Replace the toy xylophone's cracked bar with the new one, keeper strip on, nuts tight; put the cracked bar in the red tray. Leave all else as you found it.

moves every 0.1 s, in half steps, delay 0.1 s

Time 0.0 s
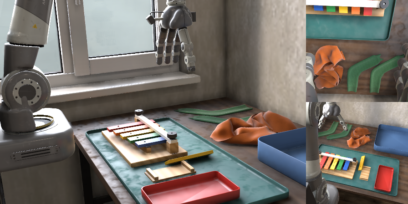C515 R518552561500600500464500593153t500408676i530590678m500590678r470590678e435462511

hold
R500500498500502500500
R500500498500504500500
R498500496500506500500
R497500492500510500500
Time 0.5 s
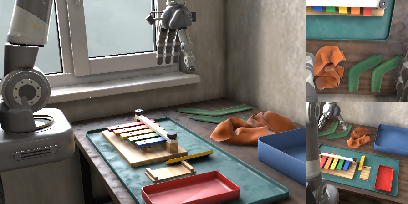C515 R518552560500600500466500594153t500408676i530590678m500590678r470590678e434462511

R495500488500516500500
R495500484500522500500
R493502481500526500500
R491502479500530500500
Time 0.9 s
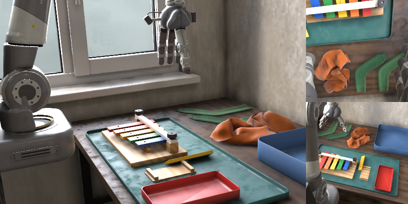C515 R517552557500600500482500598153t500408676i530590678m500590678r470590678e432461510

R490500475500534500500
R490500473500536500500
R490502473500536500500
R492502475500534500500
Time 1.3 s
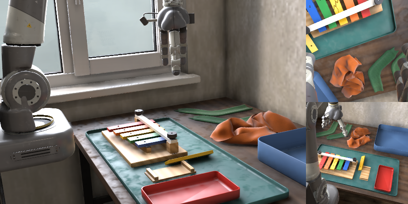C515 R515552552500600500505500600153t500408676i530590678m500590678r470590678e429460508

R492502475500534500500
R492502473500536500500
R492502473500536502500
R490502473500536502500
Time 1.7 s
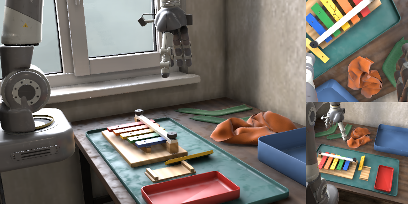C515 R512553545500600500536500593153t500408676i530590678m500590678r470590678e425459506

R490504475500536500500
R490502475500536500500
R492502475500536500500
R492504475498534500500
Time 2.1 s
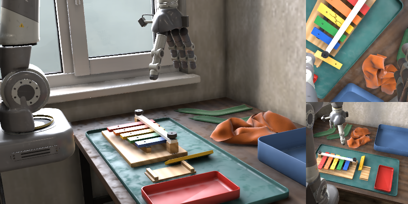C515 R510554540500600500560500580153t500408676i530590678m500590678r470590678e421459504

R490502475498534500500
R490500475500536500500
R490502473500536500500
R492502475500534500500
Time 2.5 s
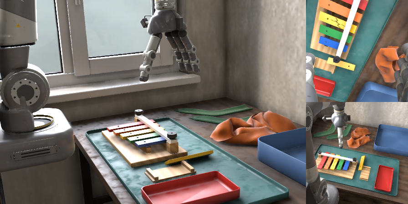C515 R508554534500600500580500560153t500408676i530590678m500590678r470590678e418459503

R491500479500530500500
R493500481500526502500
R493500483500522502500
R495502488500516500500
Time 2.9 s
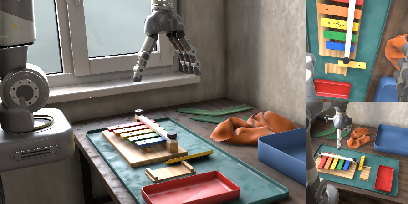C515 R506554530499600500591500542153t500408676i530590678m500590678r470590678e415458502

R497502492500512500500
R498500494500508500500
hold
hold
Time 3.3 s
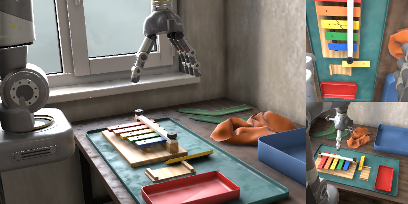C515 R506554528500600500593500536153t500408676i530590678m500590678r470590678e414458501

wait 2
Ri500503499r500503499
Ri500513494r500513494
Ri500520490r500520490
Ri500528483r500528483
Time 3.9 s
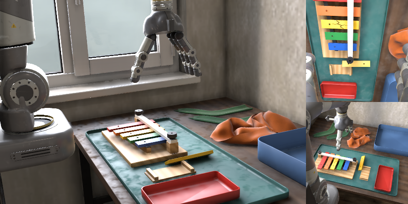C515 R506554528500600500593500537153t500408676i530597675m500590678r470598675e415458501

Ri500522485r500522485
Ri500512491r500512491
Ri500506495r500506495
Ri500503497r500503497
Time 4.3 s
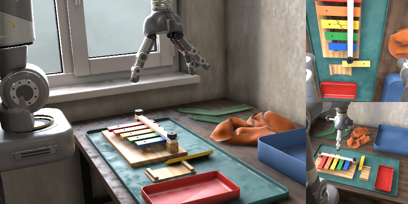C515 R506554528500600500593500537153t500407676i530621660m500590678r470621660e415458501

hold
R500500498500502500500i500502498r500502498
R500502498500504500500t500501500m500499500
R500502498500506500500t500503501i500503498m500496501r500503498
R498504496500510500500t500506502i500499500m500491503r500499500
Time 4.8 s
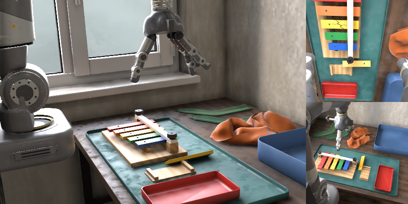C515 R506555528500600500594500535153t500408676i530622660m500589678r470622660e415458501

R498506494500516500500t500502501i500502498m500496501r500502498
R500506494500520500500t500507502i500497502m500489503r500497502
R503508492500524500500t500501500i500502498m500499500r500502498
R503510490500528500500t500511503i500497503m500484503r500497503
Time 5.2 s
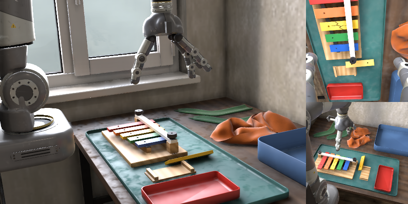C515 R506556527500600500598500522144t500413678i530621660m500580681r470621660e415458501

R501510488500532500500t500498499i500503497m500504498r500503497
R501510488500534500500t500509502i500498502m500486502r500498502
R501512488500534500500t500497497i500503497m500508496r500503497
R503512488500534500500t500498498m500504498
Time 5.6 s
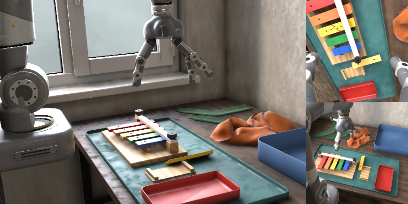C515 R506558524500600500600500497131t500418679i530622659m500573682r470622659e415458501

R503512486500536500500t500507500i500498502m500491500r500498502
R501512486500536500500t500502498i500501499m500502498r500501499
R501512488500536500500t500505500i500499501m500496500r500499501
R501512488500534500500t500514501i500495504m500484501r500495504
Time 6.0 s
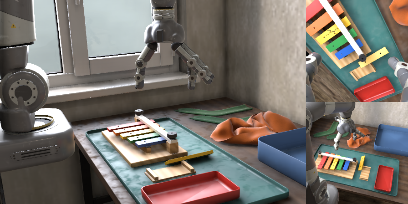C515 R506561521499600500595501470128t500421677i530623659m500573680r470623659e416458501

R501512486500534500500t500502500i500501499m500498500r500501499
R501512486500536500500t500511501i500497503m500485501r500497503
R501512486498536498500t500497498i500504497m500506498r500504497
R501512488498534498500t500496498m500508497
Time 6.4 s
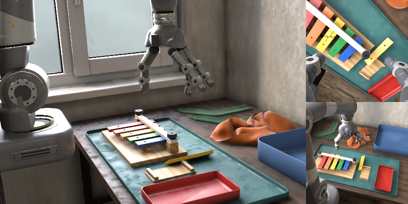C515 R506563519499600501585501448115t500427678i530622659m500565681r470622659e417458501

R501512488500534500500t500497498i500503497m500510497r500503497
R501514488500536500500t500501499m500504499
R501512488500536500500t500505500i500500499m500497500r500500499
R501510488500534500500t500504500i500502498m500499500r500502498
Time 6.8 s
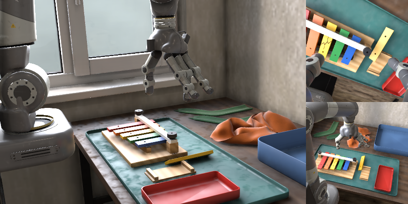C515 R506567516500600500565500424121t500427676i530622659m500571678r470622659e417459501

R503512486500534500500t500504500m500497500
R503512488500532500500t500510500i500502499m500487501r500502499
R501510490500528500500t500501500i500504497m500496500r500504497
R501508492500524500500t500511501i500501499m500481501r500501499
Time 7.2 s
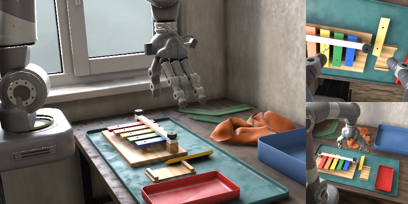C515 R507569513500600500544500410106t500434676i530622660m500563679r470622660e419459501

R501506492500520500500t500498499i500503497m500504499r500503497
R500504494500516500500t500498499
R500502496500510498500t500495499
R500502498500506498500i500504496r500504496
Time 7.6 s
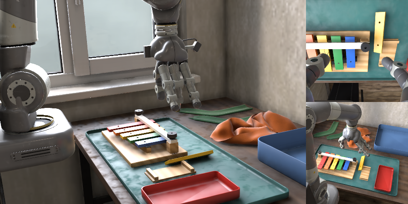C515 R507570512499600500530501405106t500434676i530622660m500563678r470622660e419459501

R500502500500504500500
R500500500
hold
hold
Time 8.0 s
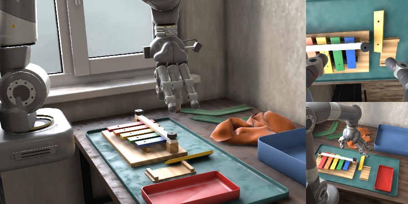C515 R507571512500600501528501404110t500432676i530622660m500565678r470622660e419459501

Rt500501500m500499500
R500500500500502500500t500501500m500500501
R500500500500504500500m500499500
R500502500500506500500
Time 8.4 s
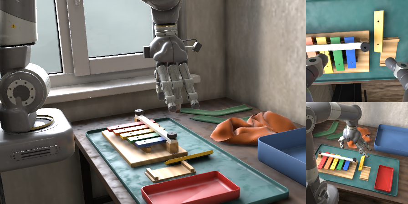C515 R507571512500600500527501404109t500433676i530622660m500565678r470622660e419459501

R500504498500510500500t500501500i500503497m500498500r500503497
R500506498500514500500t500505500i500502498m500493500r500502498
R500506498500518500500t500503500i500503497m500497500r500503497
R500506498500522500500t500506500i500503497m500491500r500503497
